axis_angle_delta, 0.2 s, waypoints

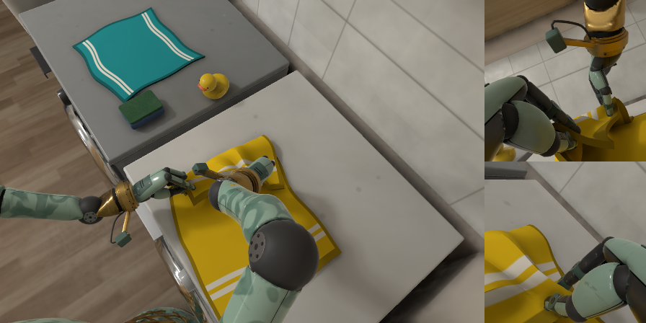R 485 -226 48, 18 -1 -98, 75 -64 14, 0, tips 14 28 105, 14 44 106, 5 38 53. L 431 -88 57, 24 -79 -56, -59 34 -73, 0, tips 5 -34 104, 15 -40 105, 5 -38 53. Camera 191 -200 710, 44 2 -90, 15 -99 6

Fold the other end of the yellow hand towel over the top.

right position: -1.1 0.0 -1.1; rotation: 0.59 0.73 -0.35 3.5; gripper: 0.0; thumb: 0.2 2.7 -1.2; index: 0.5 -2.6 -1.4; middle: 0.0 0.0 0.0
left position: -0.6 0.7 -0.6; rotation: 0.47 -0.84 -0.27 3.9; thumb: 1.1 -2.2 -0.9; index: 0.3 2.0 -1.1; middle: 0.0 0.0 0.0
